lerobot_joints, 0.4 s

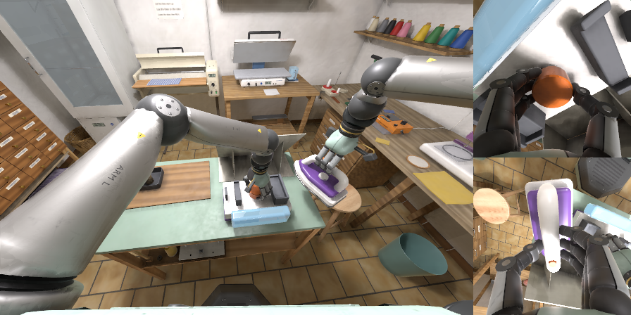R joints 131 50 -131 105 -76 22 18, 515 -341 278, 0 0 -100, -51 86 0, 22, tips 0 -21 145, 23 18 146, 0 18 146, -23 18 146. L joints 100 -11 -124 73 -58 20 49, 525 -94 98, 0 0 -100, 61 79 0, 52, tips 0 36 144, 23 -25 147, 0 -34 146, -23 -26 146. Torso joints 757. Base. Camera 137 -5 706, 70 0 -71, -1 -100 0
{"right_j1.pos": 130.8, "right_j2.pos": 49.8, "right_j3.pos": -130.6, "right_j4.pos": 104.6, "right_j5.pos": -76.3, "right_j6.pos": 22.2, "right_j7.pos": 17.7, "right_grip.pos": 17, "right_thumb_x.pos": 0.0, "right_thumb_y.pos": -21.3, "right_thumb_z.pos": 144.7, "right_index_x.pos": 23.0, "right_index_y.pos": 18.1, "right_index_z.pos": 146.3, "right_middle_x.pos": 0.0, "right_middle_y.pos": 18.2, "right_middle_z.pos": 146.3, "right_ring_x.pos": -23.0, "right_ring_y.pos": 18.2, "right_ring_z.pos": 146.3, "left_j1.pos": 100.4, "left_j2.pos": -11.4, "left_j3.pos": -123.8, "left_j4.pos": 73.1, "left_j5.pos": -57.8, "left_j6.pos": 19.6, "left_j7.pos": 49.3, "left_grip.pos": 41, "left_thumb_x.pos": 0.0, "left_thumb_y.pos": 36.0, "left_thumb_z.pos": 144.4, "left_index_x.pos": 23.0, "left_index_y.pos": -25.0, "left_index_z.pos": 146.6, "left_middle_x.pos": 0.0, "left_middle_y.pos": -34.0, "left_middle_z.pos": 146.3, "left_ring_x.pos": -23.0, "left_ring_y.pos": -26.2, "left_ring_z.pos": 146.3, "t1.pos": 757.5, "forward.pos": 0.0, "left.pos": 0.0, "turn_left.pos": 0.0}

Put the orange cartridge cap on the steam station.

{"right_j1.pos": 131.1, "right_j2.pos": 49.8, "right_j3.pos": -130.5, "right_j4.pos": 104.6, "right_j5.pos": -76.7, "right_j6.pos": 22.4, "right_j7.pos": 17.7, "right_grip.pos": 5, "right_thumb_x.pos": 0.0, "right_thumb_y.pos": 9.3, "right_thumb_z.pos": 129.8, "right_index_x.pos": 23.0, "right_index_y.pos": 0.2, "right_index_z.pos": 139.3, "right_middle_x.pos": 0.0, "right_middle_y.pos": 1.7, "right_middle_z.pos": 140.0, "right_ring_x.pos": -23.0, "right_ring_y.pos": 1.7, "right_ring_z.pos": 139.9, "left_j1.pos": 100.0, "left_j2.pos": -11.4, "left_j3.pos": -123.5, "left_j4.pos": 73.0, "left_j5.pos": -58.5, "left_j6.pos": 18.9, "left_j7.pos": 31.3, "left_grip.pos": 30, "left_thumb_x.pos": 0.0, "left_thumb_y.pos": 9.7, "left_thumb_z.pos": 137.0, "left_index_x.pos": 23.0, "left_index_y.pos": -9.7, "left_index_z.pos": 141.9, "left_middle_x.pos": 0.0, "left_middle_y.pos": -19.8, "left_middle_z.pos": 143.9, "left_ring_x.pos": -23.0, "left_ring_y.pos": -12.2, "left_ring_z.pos": 142.4, "t1.pos": 757.3, "forward.pos": 0.0, "left.pos": 0.1, "turn_left.pos": 0.0}
